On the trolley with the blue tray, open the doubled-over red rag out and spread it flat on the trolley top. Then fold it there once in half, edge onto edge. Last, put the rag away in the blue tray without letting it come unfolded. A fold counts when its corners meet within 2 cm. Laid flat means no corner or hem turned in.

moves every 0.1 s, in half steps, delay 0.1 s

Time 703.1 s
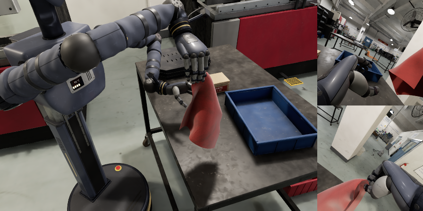C538 R526591398510597476537474411000t517532623i519547624m504545625r488547622l473549609e450557380 L526649449549526417415533460059t515490625i521416625m504416625r487415622l472413609e483627553

L469488464489468500500i500505500
L469488464487468499500t500496500i500504500m500505500r500505500l500504500
L469488464487468499500t500499500i500501500m500501500
L469488464487468499500t500493499i500504500m500502500l500502500
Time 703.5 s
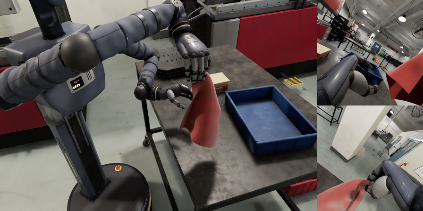C538 R526591398510597476537474411000t517532623i519547624m504545625r488547622l473549609e450557380 L519646442567518428426529439049t515485625i521422625m504422625r487421622l473419609e477650537

L469488464487468499500t500498500i500501500
L469488463488470498500t500493499i500504500m500503500e443576397
L469486463488470498500t500502500i500499500m500501500e431568396
L471488465487468499500m500499500e425556394
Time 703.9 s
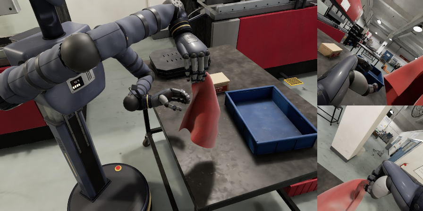C538 R526591398510597476537474411000t517532623i519547624m504545625r488547622l473549609e450557380 L514643435582512444443523421041t515480624i521424625m504424625r487422622l472420609e466666515

L471486465487468499500e429540394
L471486463487468499500m500499500e444526395
L473488464487468499500
L479488464490470498500
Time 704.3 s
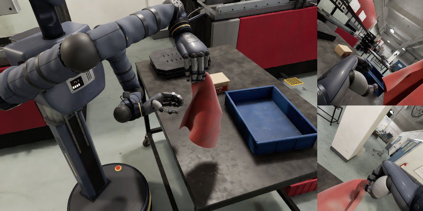C538 R526591398510597476537474411000t517532623i519547624m504545625r488547622l473549609e450557380 L508640428593508465464515408046t515483624i521423625m504422625r487422622l472420609e453672491

L491484462490476498500
L504482461492480499500e515486422
L522484466496488500500e541482443
L535484471e543482465
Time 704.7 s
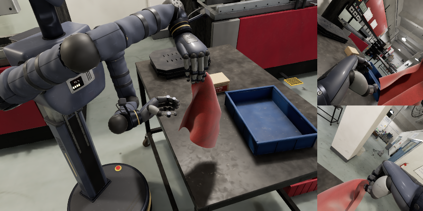C538 R526591398510597476537474411000t517532623i519547624m504545625r488547622l473549609e450557380 L507637421598505482482509402046t515483624i521423625m504422625r487422622l472420609e456670475

L538486478e538484478
L531490482e530488484
L517494489
hold
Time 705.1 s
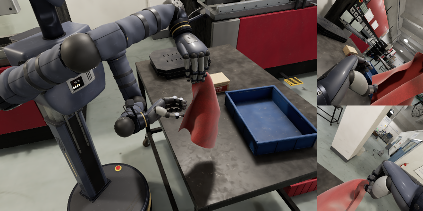C538 R526591398510597476537474411000t517532623i519547624m504545625r488547622l473549609e450557380 L514634416598505482482509402046t515483624i521423625m504422625r487422622l472420609e462667471

hold
hold
hold
hold
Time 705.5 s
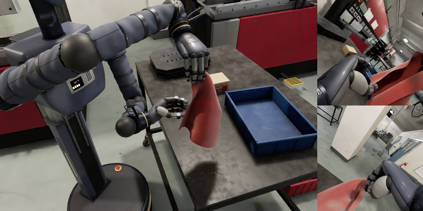C538 R526591398510597476537474411000t517532623i519547624m504545625r488547622l473549609e450557380 L514634416598505482482509402046t515483624i521423625m504422625r487422622l472420609e462667471

L500500500
hold
hold
hold
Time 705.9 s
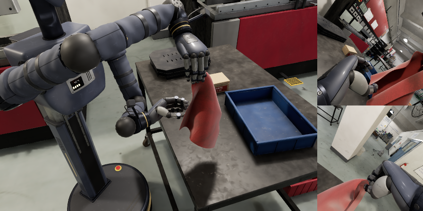C538 R526591398510597476537474411000t517532623i519547624m504545625r488547622l473549609e450557380 L514634416598505482482509402046t515483624i521423625m504422625r487422622l472420609e462667471

hold
hold
hold
hold
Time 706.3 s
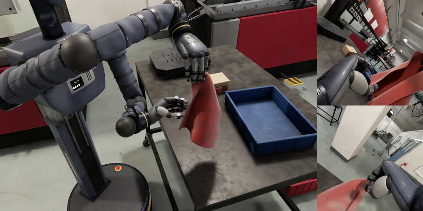C538 R526591398510597476537474411000t517532623i519547624m504545625r488547622l473549609e450557380 L514634416598505482482509402046t515483624i521423625m504422625r487422622l472420609e462667471

hold
hold
hold
hold
hold
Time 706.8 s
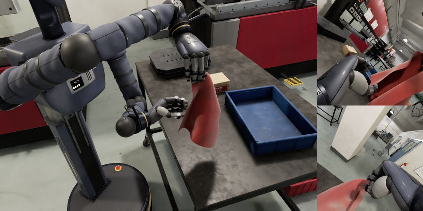C538 R526591398510597476537474411000t517532623i519547624m504545625r488547622l473549609e450557380 L514634416598505482482509402046t515483624i521423625m504422625r487422622l472420609e462667471

hold
hold
hold
hold
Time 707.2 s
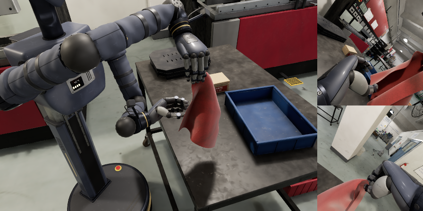C538 R526591398510597476537474411000t517532623i519547624m504545625r488547622l473549609e450557380 L514634416598505482482509402046t515483624i521423625m504422625r487422622l472420609e462667471

hold
hold
hold
hold
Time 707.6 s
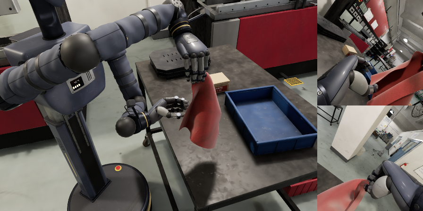C538 R526591398510597476537474411000t517532623i519547624m504545625r488547622l473549609e450557380 L514634416598505482482509402046t515483624i521423625m504422625r487422622l472420609e462667471

hold
L513500501
L526500499
L530500499e501498498
L530500499e499498497
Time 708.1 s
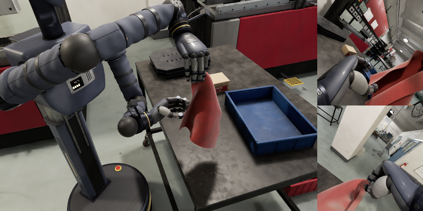C538 R526591398510597476537474411000t517532623i519547624m504545625r488547622l473549609e450557380 L518634416598505482482509402046t515483624i521423625m504422625r487422622l472420609e463667471

L530500499
L530500499
L530500499e501500496
L528500500e499500497
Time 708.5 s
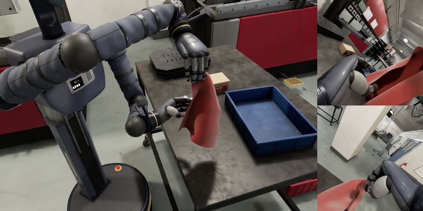C538 R526591398510597476537474411000t517532623i519547624m504545625r488547622l473549609e450557380 L525634415598505482482509402046t515483624i521423625m504422625r487422622l472420609e464666471

L515500499
hold
hold
hold
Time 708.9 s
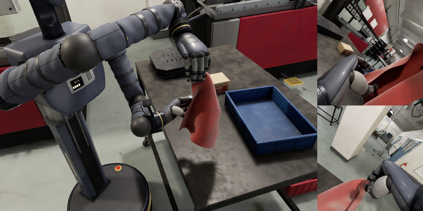C538 R526591398510597476537474411000t517532623i519547624m504545625r488547622l473549609e450557380 L528634415598505482482509402046t515483624i521423625m504422625r487422622l472420609e464666470

hold
hold
hold
hold
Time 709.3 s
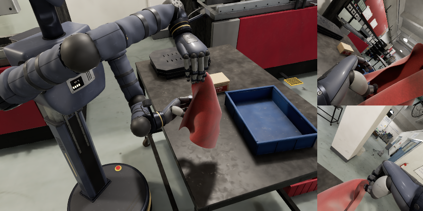C538 R526591398510597476537474411000t517532623i519547624m504545625r488547622l473549609e450557380 L528634415598505482482509402046t515483624i521423625m504422625r487422622l472420609e464666470

L500500500
Lt500497500i500503500m500503500r500504500l500503500
Lt500495500i500505500m500505500r500505500l500504500
Lm500505500r500505500l500504500
Lt500496500i500505500m500505500r500506500l500504500
Lt500496500i500504500m500505500r500505500l500504500
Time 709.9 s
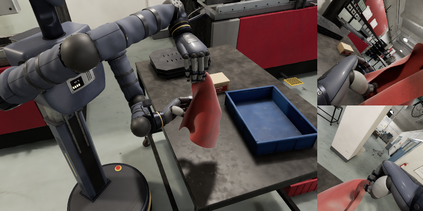C538 R526591398510597476537474411000t517532623i519547624m504545625r488547622l473549609e450557380 L528634415598505482482509402037t515479624i521427625m504427625r487427622l472424609e464666470

Li500504500m500505500r500506500l500504500
Lt500496500i500504500m500505500r500506500l500505500
Lt500496500i500504500m500505500r500506500l500505500
Lt500496500i500504500m500505500r500506500l500505500
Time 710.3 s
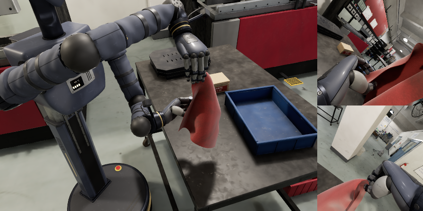C538 R526591398510597476537474411000t517532623i519547624m504545625r488547622l473549609e450557380 L528634415598505482482509402027t515475624i521432625m504434625r487434622l472430609e464666470

Lt500496500i500504500m500505500r500506500l500505500
Lt500496500i500505500m500505500r500506500l500505500
Lt500496500i500505500m500505500r500506500l500506500
Lt500496500i500505500m500505500r500506500l500506500
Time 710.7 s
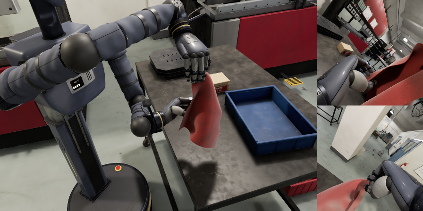C538 R526591398510597476537474411000t517532623i519547624m504545625r488547622l473549609e450557380 L528634415598505482482509402016t515470624i521438625m504440625r487442622l472436609e464666470

Lt500496500i500505500m500505500r500506500l500506500
Lt500495500i500505500m500505500r500506500l500506500
Lt500495500i500505500m500505500r500506499l500506500
Lt500495500i500505500m500505500r500505499l500506500
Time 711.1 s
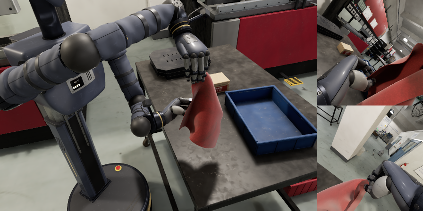C538 R526591398510597476537474411000t517532623i519547624m504545625r488547622l473549609e450557380 L528634415598505482482509402005t516465624i521444625m504446626r487449622l472444610e464666470

Lt499495500i500505500m500506500l501506500
Lt499495500i500506500m500505500r500501500
Lt500494500i500506499
Lt500492499i500506498m500503499
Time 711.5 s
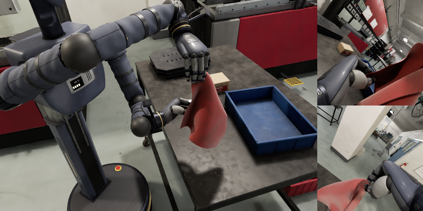C538 R526591398510597476537474411000t517532623i519547624m504545625r488547622l473549609e450557380 L528634415598505482482509402000t515463625i521448626m504451627r487453621l473450610e464666470

Lt500491497m500504498
Lt501484494i499510496m501506496
Lt502477491i498514495m501508496
Lt502475490i498514494
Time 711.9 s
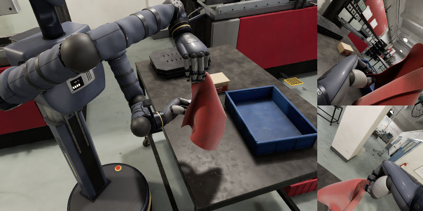C538 R526591398510597476537474411000t517532623i519547624m504545625r488547622l473549609e450557380 L528634415598505482482509402000t515462625i522449626m504451627r487453621l473451610e464666470

hold
hold
Lm501508495
hold
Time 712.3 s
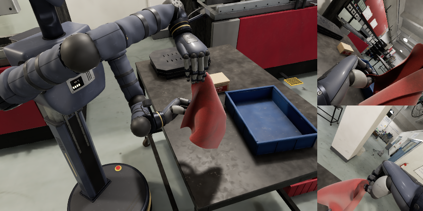C538 R526591398510597476537474411000t517532623i519547624m504545625r488547622l473549609e450557380 L528634415598505482482509402000t515462625i525450626m503451627r487453621l473451610e464666470

hold
Lm502508496
hold
hold
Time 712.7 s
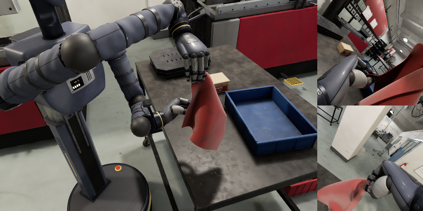C538 R526591398510597476537474411000t517532623i519547624m504545625r488547622l473549609e450557380 L528634415598505482482509402000t515462625i525450626m502451626r487453621l473451610e464666470

hold
hold
hold
hold
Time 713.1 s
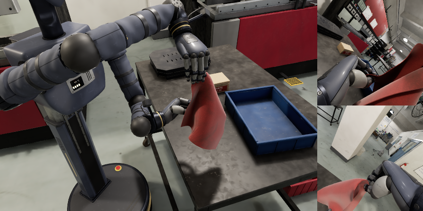C538 R526591398510597476537474411000t517532623i519547624m504545625r488547622l473549609e450557380 L528634415598505482482509402000t515462625i525450626m503451626r487453621l473451610e464666470

hold
hold
hold
hold
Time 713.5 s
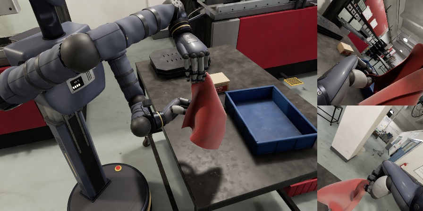C538 R526591398510597476537474411000t517532623i519547624m504545625r488547622l473549609e450557380 L528634415598505482482509402000t515462625i525450626m503451626r487453621l473451610e464666470

hold
hold
hold
hold
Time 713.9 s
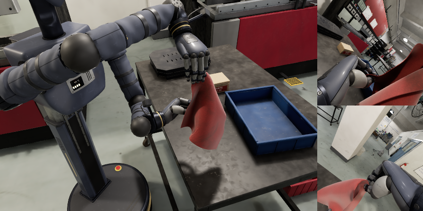C538 R526591398510597476537474411000t517532623i519547624m504545625r488547622l473549609e450557380 L528634415598505482482509402000t515462625i525450626m503451626r487453621l473451610e464666470

hold
hold
hold
hold
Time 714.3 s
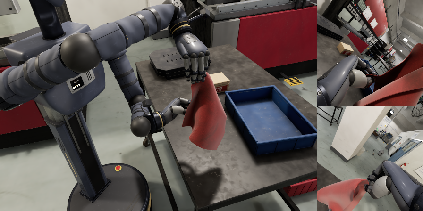C538 R526591398510597476537474411000t517532623i519547624m504545625r488547622l473549609e450557380 L528634415598505482482509402000t515462625i525450626m503451626r487453621l473451610e464666470

R500500496497500501500 L511500498510510497500
R498502489 L525500497521520495500
R499502487498500499500 L532498500526524495500
R501502487496500499500 L532498500524524494500
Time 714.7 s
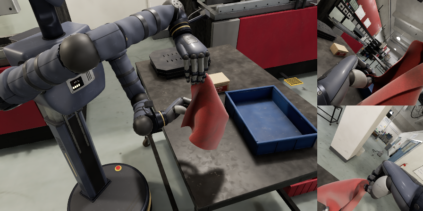C538 R526592396510596475538473411000t517532623i519547624m504545625r488547622l473549609e450557379 L532634414596506471471521407000t515462625i525450626m503451626r487453621l473451610e468667477

R499502485 L531496497524526492500
R498500484496500500500 L530494494526526493500
R497500486 L530492494526524495500
R499502487498500499500 L530492494526524495500
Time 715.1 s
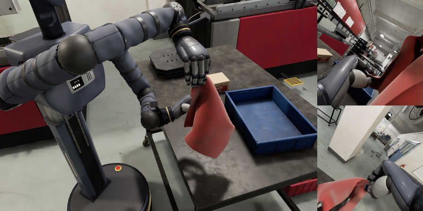C538 R526592393510596472538470412000t517532623i519547624m504545625r488547622l473549609e449556377 L539633413589508456456540419000t515462625i525450626m503452626r487453621l473451610e475665489

R499502487496500499500 L532490495524524494500
R499502487 L533490493524524494500
R499502487497502501500 L531488493526524493500e543470549
R499502485497502501500 L531486492526524493500
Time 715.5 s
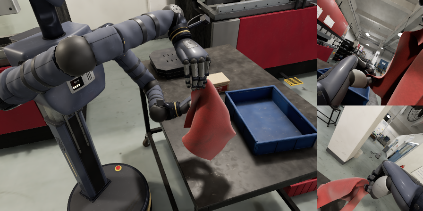C538 R526592390510595470537469413000t517532623i519547624m504545625r488547622l473549609e449556375 L545631411581514442445555437000t515462625i525450626m503452626r487453621l473451610e483660499

R499502487496500499500 L531484491526524495500
R497502486496498499500 L531484491526524495500
R497500486496500499500 L530484490526526495500
R498500484 L528482489524526494500
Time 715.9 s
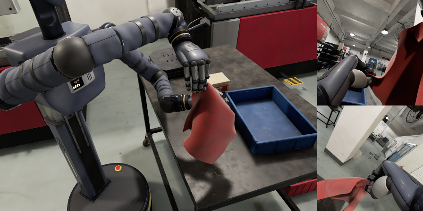C538 R525593387511594468537466414000t517532623i519547624m504545625r488547622l473549609e448556373 L552629408570523432438568460000t515462625i525450626m503452626r487453621l473451610e491653508

R499502487497500501500 L530480488524524494500
R499502487496500500500 L530480488526524495500
R499502487 L528478487526524493500e542444529
R499502487496500499500 L527476487526524493500e541440527
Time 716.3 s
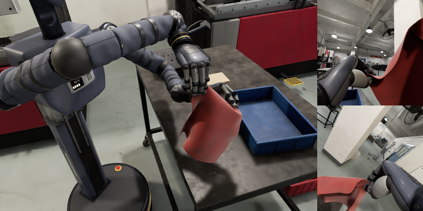C538 R525593384511593466537464414000t517532623i519547624m504545625r488547622l473549609e447556371 L558625405558533426437576485000t516462625i525450626m503452626r487453621l473451610e499642515

R499500485 L527474485526524495500e537440521
R498500484497500501500 L525474484526524495500i495512495e535438515
R497502486496500500500 L524474483526524495500e534434511
R499502487 L524474481526524495500e535428509
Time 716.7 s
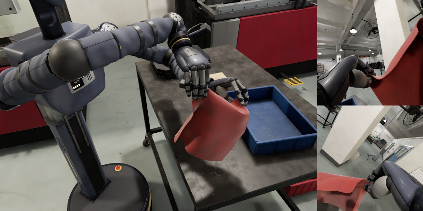C538 R525594380511592463537462415000t517532623i519547624m504545625r488547622l473549609e446556370 L563620401546546424440579511000t515461625i522448626m503452626r487453621l473451610e507629518

R499502487498500499500 L524472481526524495500i498514494
R499502487498500499500 L524472481526524495500
R499502487496500499500 L521470478526526495500
R498502484496500500500e501512487 L519470477526526495500
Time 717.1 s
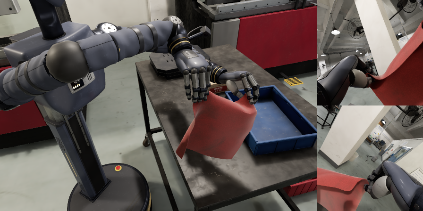C538 R525594378512591461537460416000t517532623i519547624m504545625r488547622l473549609e446556368 L567614397534558426448577536000t516461625i522448626m503452626r487453621l473451610e514611518

R498502484 L519468477526524493500
R497502486498500499500 L519468477526524493500
R497500486496500499500 L516468476524524494500
R499500487496500499500 L515468478524522494500
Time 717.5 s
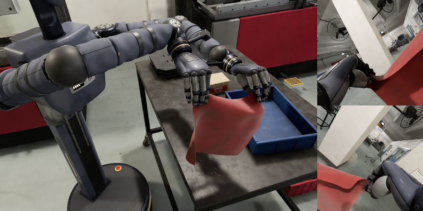C538 R524595374512590459537458417000t517532623i519547624m504545625r488547622l473549609e445558365 L571608392524570432460571558000t516461625i523448626m503452626r487453621l473451610e518585511

R499500487496500499500 L515466478526522495500
R497502486 L517464479526522495500
R498502484497500501500 L516464476526522493500
R499502485496500500500 L512466475526524493500e479446415
